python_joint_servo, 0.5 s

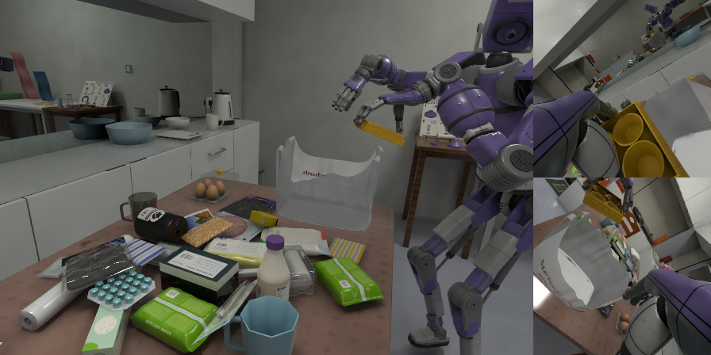R joints 82 85 -45 127 84 -56 -18, 466 -279 334, 38 -17 -91, 58 81 9, 96, tips 15 -12 123, 21 106 124, 4 106 125, -13 107 122. L joints 68 27 -35 133 20 -100 41, 506 79 315, 34 -6 -94, -93 16 -34, 96, tips 15 21 119, 21 -112 121, 4 -110 124, -12 -109 121. Torso joints 446. Base. Camera 987 967 465, -17 -94 -31, -99 16 4
right.servo_j([1.437, 1.484, -0.779, 2.208, 1.473, -0.971, -0.314])
right.gripper.move(0.096)
right.move_thumb(0.015, -0.012, 0.123)
right.move_index(0.021, 0.106, 0.124)
right.move_middle(0.004, 0.106, 0.125)
right.move_ring(-0.013, 0.107, 0.122)
left.servo_j([1.190, 0.465, -0.604, 2.314, 0.353, -1.746, 0.712])
left.gripper.move(0.096)
left.move_thumb(0.015, 0.021, 0.119)
left.move_index(0.021, -0.112, 0.121)
left.move_middle(0.004, -0.110, 0.124)
left.move_ring(-0.012, -0.109, 0.121)
torso.move(0.446)
base.move(0.000, 0.000, 0.000)

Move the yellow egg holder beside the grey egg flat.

right.servo_j([1.438, 1.479, -0.780, 2.207, 1.470, -0.973, -0.311])
left.servo_j([1.189, 0.467, -0.601, 2.312, 0.355, -1.743, 0.711])
left.move_thumb(0.012, 0.009, 0.122)
left.move_index(0.022, -0.102, 0.125)
left.move_middle(0.005, -0.104, 0.125)
left.move_ring(-0.012, -0.103, 0.123)
base.move(0.000, -0.083, 0.081)
